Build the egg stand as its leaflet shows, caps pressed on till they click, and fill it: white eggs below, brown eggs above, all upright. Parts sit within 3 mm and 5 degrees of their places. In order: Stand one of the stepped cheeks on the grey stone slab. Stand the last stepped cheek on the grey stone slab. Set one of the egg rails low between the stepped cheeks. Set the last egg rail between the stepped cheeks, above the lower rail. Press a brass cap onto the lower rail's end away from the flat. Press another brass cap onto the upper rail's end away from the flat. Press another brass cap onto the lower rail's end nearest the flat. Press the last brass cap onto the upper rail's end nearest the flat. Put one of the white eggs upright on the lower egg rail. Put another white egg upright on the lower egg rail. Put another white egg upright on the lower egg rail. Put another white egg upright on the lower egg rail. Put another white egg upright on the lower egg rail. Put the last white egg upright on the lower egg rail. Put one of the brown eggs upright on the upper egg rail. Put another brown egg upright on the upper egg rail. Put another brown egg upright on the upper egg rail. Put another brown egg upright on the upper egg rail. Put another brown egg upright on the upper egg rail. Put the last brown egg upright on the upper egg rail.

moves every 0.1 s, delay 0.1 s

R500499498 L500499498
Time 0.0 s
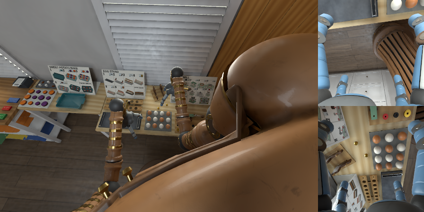C559 R533712391500600500417500445195t500390679i609500679m500609679r391500679e543673292 L447714333500600500583500555195t500610679i610500679m500390679r390500679e446672233

B503498501
B512493503
B523486506
B532481509
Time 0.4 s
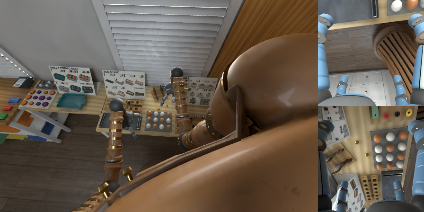C559 R533712393500600500417500445195t500390679i609500679m500609679r391500679e543673293 L447713335500600500583500555195t500610679i610500679m500390679r390500679e445672234

L499502505 B539477511
B542475512
B542475512
B537478511
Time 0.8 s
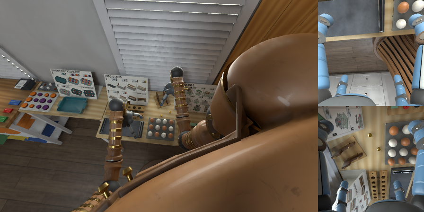C560 R532713391500600499417500445195t500390679i609500679m500609679r391500679e544673289 L447714334500600499583500555195t500610679i610500679m500390679r390500679e446671230

B529482509
R500496494 B519488506
B508495502
hold
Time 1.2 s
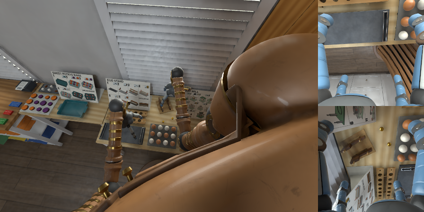C560 R533712389500600499417500445195t500390679i609500679m500609679r391500679e544673289 L447714332500600499583500555195t500610679i610500679m500390679r390500679e446672229

hold
hold
hold
hold
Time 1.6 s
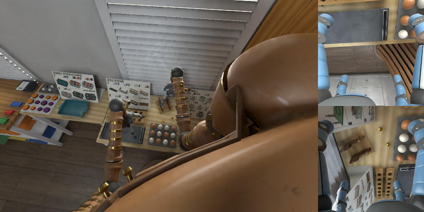C559 R533712392500600500417500445195t500390679i609500679m500609679r391500679e543673293 L447714334500600500583500555195t500610679i610500679m500390679r390500679e446672234

hold
hold
hold
hold
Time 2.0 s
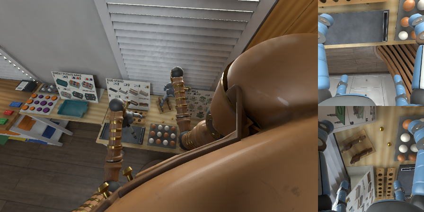C560 R533712391500600500417500445195t500390679i609500679m500609679r391500679e543673292 L447714333500600500583500555195t500610679i610500679m500390679r390500679e446671232

R493498505501501500500t500502500i498500500m500498500r502500500 L488499495
R485497514501503500500t500508500i492500500m500493500r508500500 L474500492500498500500
R477496522502507499500t500512500i488500500m500488500r512500500 L460500488500495500500
R471495528504511499500t500510500i489500500m500489500r511500500 L449500484500492500500
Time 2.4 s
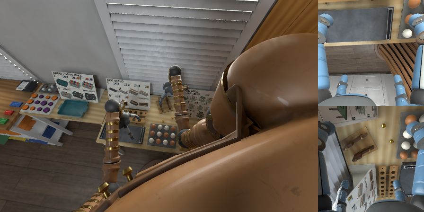C559 R528712396500600501415500448188t500396679i604500679m500604679r396500679e542672296 L439714332500600500582500557195t500610679i610500679m500390679r390500679e444672232

R468494531503513498500t500508500i489500500m500489500r511500500 L445500478500487500500
R468493532501513498500t500505500i489500500m500489500r511500500 L445499473500482500500
R470493532501512498500t500505500i489500500m500489500r511500500 L446499469500481500500
R473495529501510499500t500506500i489500500m500489500r511500500 L446498465500481501500
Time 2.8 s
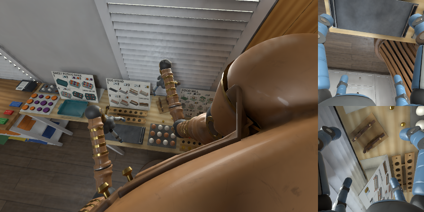C560 R515710410504600503406504466163t500407679i589500679m500589679r411500679e537669309 L415714322501600500568499574195t500610679i610500679m500390679r390500679e442673226

R479499522500505499500t500507500i489500500m500489500r511500500 L447498461500480501500
R486502514t500508500i489500500m500489500r511500500 L449498459499480501500
R493501506500500500500t500509500i489500500m500489500r511500500 L453499457499480500500
Rt500509500i489500500m500489500r511500500 L457499456500481500500
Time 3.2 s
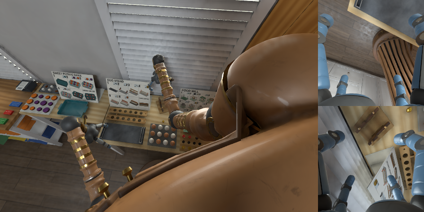C560 R507710420506600501404506472140t500416679i576500679m500576679r424500679e531663320 L392713305501600500542500591195t500610679i610500679m500390679r390500679e441674219

Rt500509500i488500500m500488500r512500500 L460500452500481501500
Rt500509500i488500500m500488500r512500500 L463500449499480501500
R501499499t500509500i488500500m500488500r512500500 L466501447499481501500
Rt500511500i487500500m500487500r513500500 L468501447499483501500
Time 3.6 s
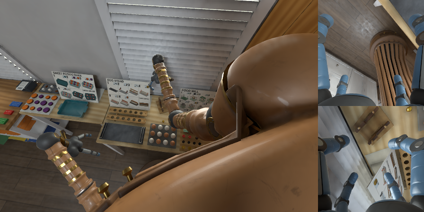C559 R507710420505600502404506472114t500428679i562500679m500562679r438500679e531663321 L374713284501600500513499599195t500610679i610500679m500390679r390500679e441674212

Rt500512500i487500500m500487500r513500500 L472502448499487500500
Rt500512500i487500500m500487500r513500500 L477502452500491500500
Rt500513500i494500500m500494500r506500500 L484501462500495501500
Rt500513499i495500499m500494499r505500499 L490500474499498501500
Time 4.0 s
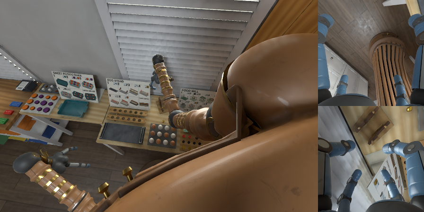C559 R507710420505600502404506472084t500443679i546500679m500547679r454500679e531663321 L363714263501600501495499600195t500610679i610500679m500390679r390500679e443674205

Rt500513500 L496499487
Rt500505498i488500497m500488497r512500497 L500499496
Rt500501500i499500500m500499500r501500500
Rt500504499i497500499m500497499r503500499
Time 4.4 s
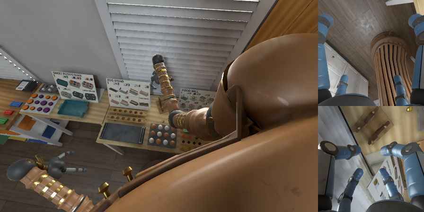C559 R507710420505600502404506472064t500455678i539500678m500539678r461500678e531663321 L361714258501600500494500600195t500610679i610500679m500390679r390500679e444674203

Rt500512497i489500496m500489496r511500496
Rt500502501i503500501m500503501r497500501
hold
R501498498
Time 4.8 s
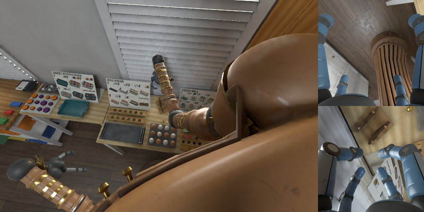C559 R507710420505600502404506472056t500461678i537500677m500536677r463500677e531663321 L361714258500600500494500600195t500610679i610500679m500390679r390500679e444674203

Rt500498500
hold
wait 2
R501501499 L501501498
R501506499e499506501 L501505498e498506501
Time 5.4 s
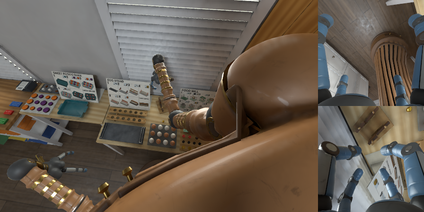C559 R507710420505600502404506472065t500458679i543500679m500542679r457500679e531663321 L361714258500600500494500600195t500610679i610500679m500390679r390500679e444674203

R500512499e499513502 L500512499e497514502
R500518499e499519502 L500519499e498519502
R500523499e499520501 L500524499e499520501
R500525499e500520500 L501525499e500520500
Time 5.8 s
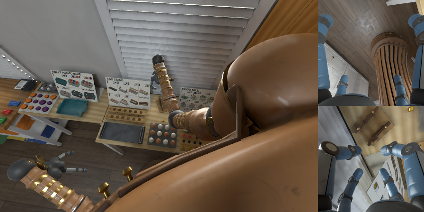C559 R507710420505600502404506472065t500458679i543500679m500542679r457500679e531663321 L361715258500600500494500600195t500610679i610500679m500390679r390500679e444674203

R501522499e500519501 L501522499e499520501
R501519499e499519501 L501519499e499520502
R501518499e499519501 L501519499e499520502
R501518499e499519502 L500519499e499520502
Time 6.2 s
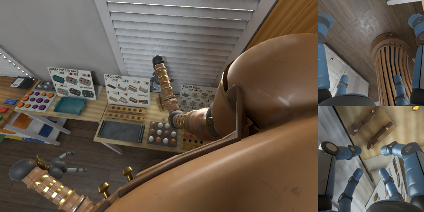C559 R507712420505600501404506472065t500458679i543500679m500542679r457500679e531663320 L361716258500600500494500600195t500610679i610500679m500390679r390500679e444674203

R501518499e499519502 L500519499e498520503
R500519499e499519502 L501519500e498520502
R500519499e499519502 L501519500e499520502
R501519499e499519502 L500519499e499520502
